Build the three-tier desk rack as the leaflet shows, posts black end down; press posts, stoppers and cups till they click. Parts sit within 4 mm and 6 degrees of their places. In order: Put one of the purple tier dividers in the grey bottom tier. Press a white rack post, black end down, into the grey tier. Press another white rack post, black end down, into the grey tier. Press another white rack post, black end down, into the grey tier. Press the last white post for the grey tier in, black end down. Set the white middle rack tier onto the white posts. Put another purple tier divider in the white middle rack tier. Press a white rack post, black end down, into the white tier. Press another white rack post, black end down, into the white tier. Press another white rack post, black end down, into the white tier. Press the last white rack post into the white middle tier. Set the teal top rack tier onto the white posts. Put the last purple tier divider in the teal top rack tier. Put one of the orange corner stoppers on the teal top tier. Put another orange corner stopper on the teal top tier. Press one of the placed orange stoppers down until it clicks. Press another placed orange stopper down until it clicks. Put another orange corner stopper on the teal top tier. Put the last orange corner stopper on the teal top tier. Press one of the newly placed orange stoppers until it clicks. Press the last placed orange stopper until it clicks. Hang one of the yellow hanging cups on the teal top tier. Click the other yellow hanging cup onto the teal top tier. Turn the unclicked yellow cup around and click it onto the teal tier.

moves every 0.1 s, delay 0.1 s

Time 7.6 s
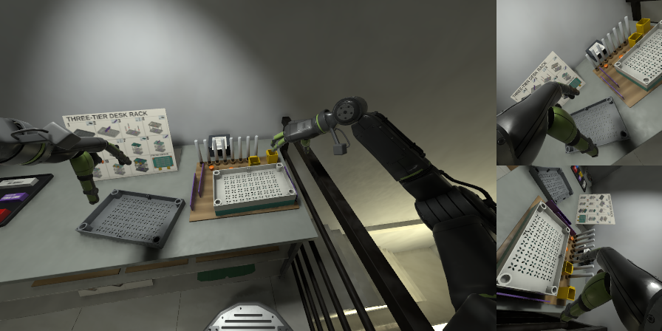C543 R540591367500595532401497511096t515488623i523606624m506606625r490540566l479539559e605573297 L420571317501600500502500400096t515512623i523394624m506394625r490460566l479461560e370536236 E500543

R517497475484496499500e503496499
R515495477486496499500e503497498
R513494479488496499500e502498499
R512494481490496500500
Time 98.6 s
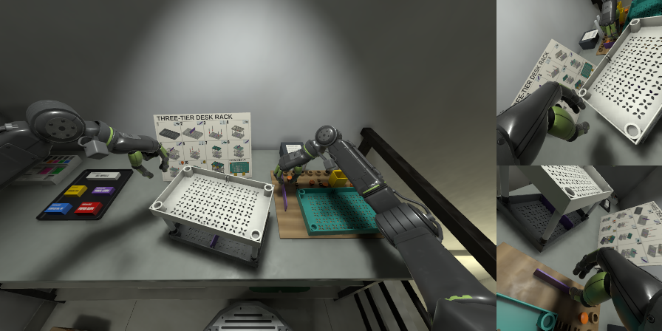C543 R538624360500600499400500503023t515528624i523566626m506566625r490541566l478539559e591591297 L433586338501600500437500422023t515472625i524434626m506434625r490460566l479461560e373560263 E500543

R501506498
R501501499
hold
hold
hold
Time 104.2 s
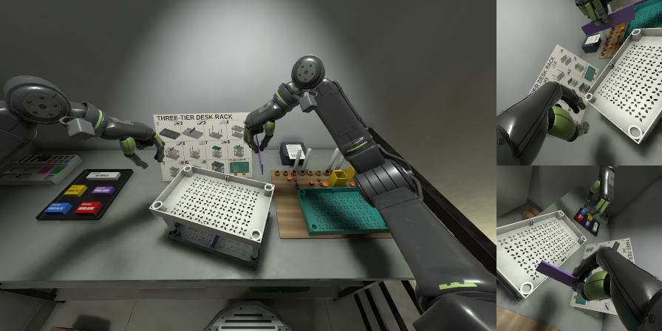C543 R503572349500600499400500500000t515539624i524553625m506555625r490542556l478542551e573568313 L433575338501600500437500422023t515472625i524434626m506434625r490460566l479461560e375558266 E500543

R474487490e491479505 L501495498
R486492494t502509497r499501499e497487502 L502497499
Re498495501
R500499498
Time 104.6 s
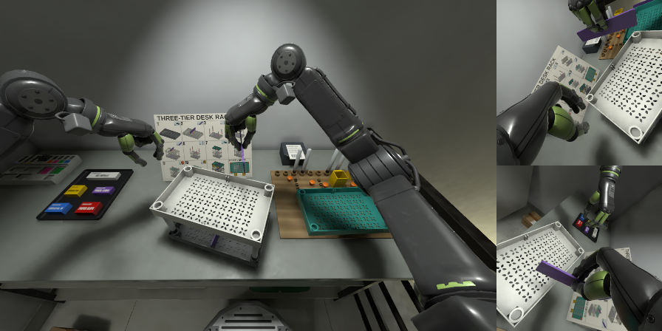C543 R496569347501600499400501499000t515539624i524553625m506555625r490543556l478542551e570562314 L433574338501600500437500422023t515472625i524434626m506434625r490460566l479461560e375558267 E500543

hold
hold
R501499499 B499503498
B494511491
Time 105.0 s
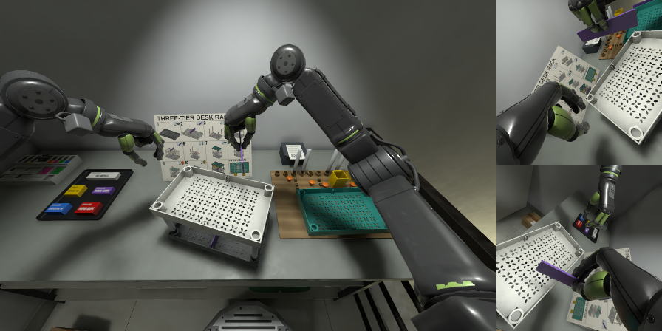C543 R495569347500600499400500499000t515539624i524553625m506555625r489543556l478542551e570562314 L433574338501600500437500422023t515472625i524434626m506434625r490460566l479461560e375558267 E500543

B488522481
B483534472
B479544465
B475551459
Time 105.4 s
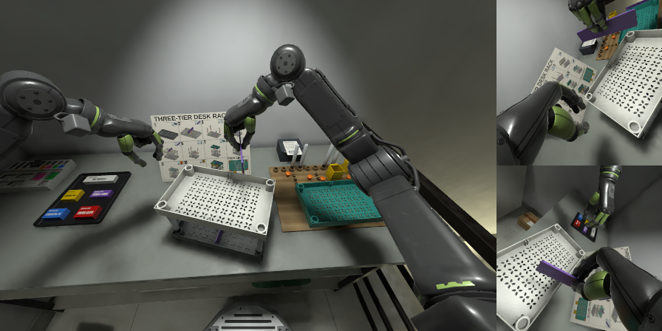C543 R495569346500600499400500499000t515539624i524553625m506555625r489543556l478542551e569562314 L433574338500600500437500422023t515472625i524434626m506434625r490460566l479461560e373558266 E500543

B473554456
B473555455
L502499500 B475553456
B477549460
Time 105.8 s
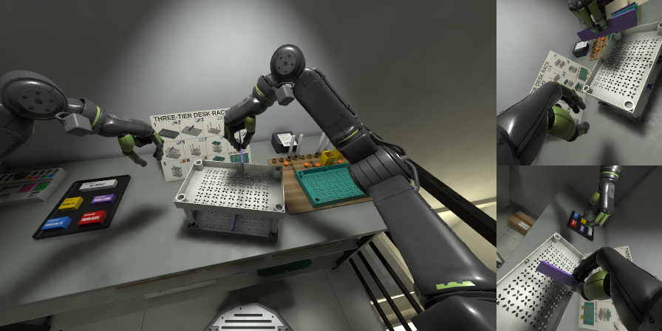C543 R495569347500600500400500499000t515539624i524553625m506555625r489543556l478542551e570562315 L433574338501600500437500422023t515472625i524434626m506434625r490460566l479461560e375558267 E500543

B480541466
B484532474
B489521483
B495509493
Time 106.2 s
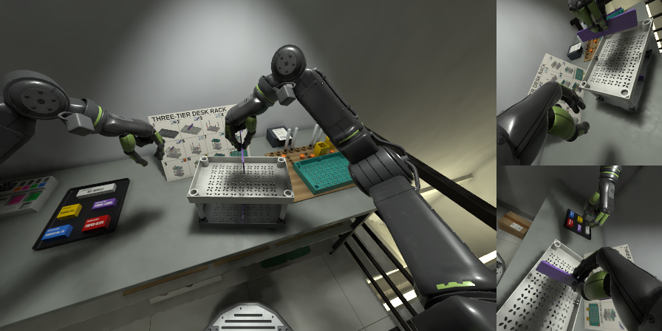C543 R496569347500600500400500499000t515539624i524553625m506555625r489543556l478542551e572562315 L434574339501600500437500422023t515472625i524434626m506434625r490460566l479461560e377558268 E500543

hold
hold
hold
hold
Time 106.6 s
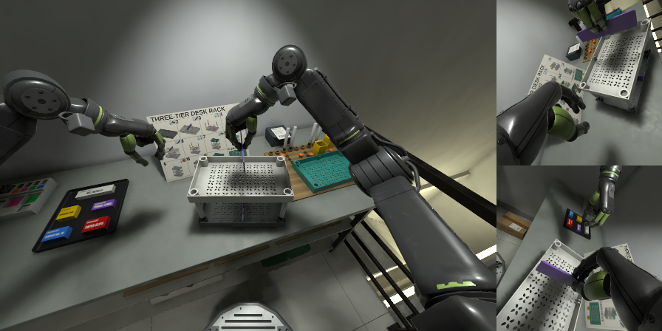C543 R496569347500600499400500500000t515539624i524553625m506555625r489543556l478542551e570562313 L434574338500600500437500422023t515472625i524434626m506434625r490460566l479461560e374558267 E500543

hold
Rt503508498i498494498m500495498
hold
hold
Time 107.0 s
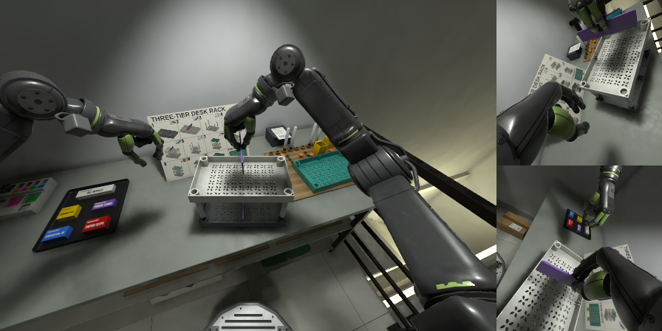C543 R495569347500600500400500499000t515539625i524553626m507554625r489543556l478542551e570562314 L433574338501600500437500422023t515472625i524434626m506434625r490460566l479461560e375558267 E500543

hold
R502503498500500502500
R502509498499501505500
R503518498498502510500
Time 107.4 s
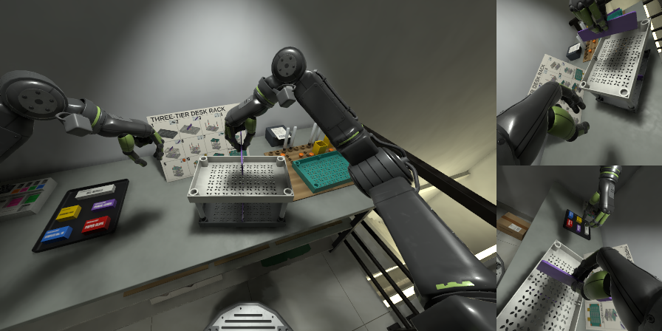C543 R496571346497600499400497500000t515539625i524553626m507554625r489543556l478542551e572565313 L433574338501600500437500422023t515472625i524434626m506434625r490460566l479461560e375558267 E500543

R505524499497503514500
R506528498497503515500
R505527498497503514500
R503520498498502511500t502510497
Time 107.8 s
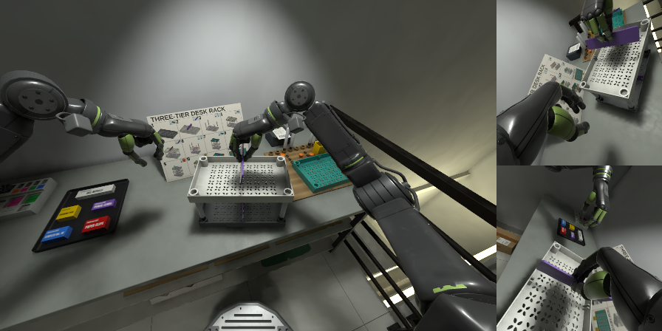C543 R496583346476597495403476505000t515539625i524552626m507554625r489543556l478542551e579581307 L433574338501600500437500422023t515472625i524434626m506434625r490460566l479461560e375558267 E500543

R502512498499501507500
R502505498499501504500
hold
R501499499
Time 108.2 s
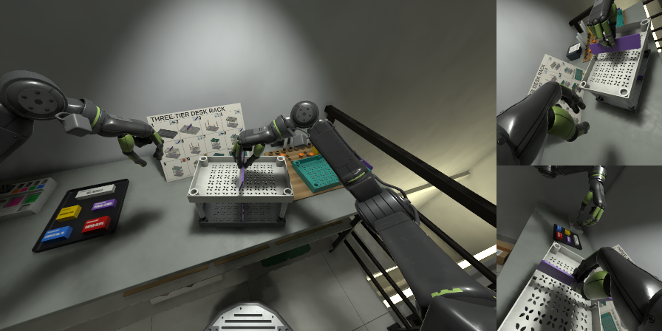C543 R497586346469595494405469507000t515539625i524553626m507554625r489543556l478542551e581586305 L433574338501600500437500422023t515472625i524434626m506434625r490460566l479461560e375558267 E500543

hold
R501500499
R501503499
R502506499500499500500
R502507499
